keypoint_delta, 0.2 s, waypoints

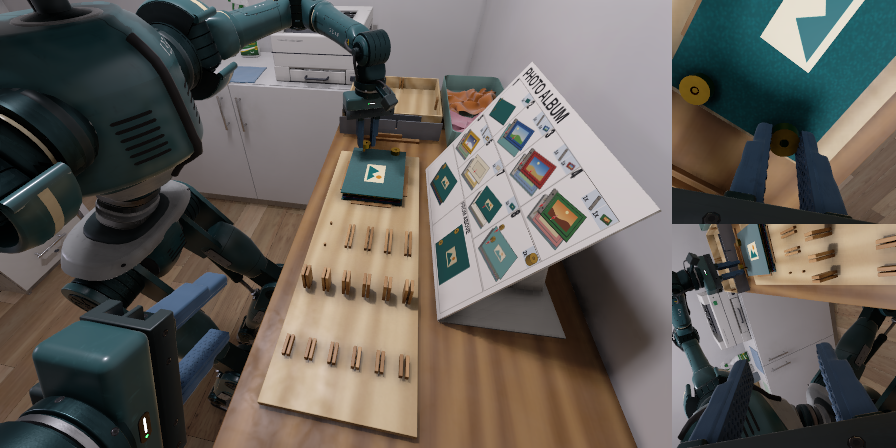R -118 252 138, 17 47 87, -9 89 -46, 51. L 68 397 685, 0 100 0, -98 0 -19, 20. Base. Camera 1316, -1 71 71, 100 2 0

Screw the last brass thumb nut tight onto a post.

R500500500 L497502510521500503481500495 B500500500
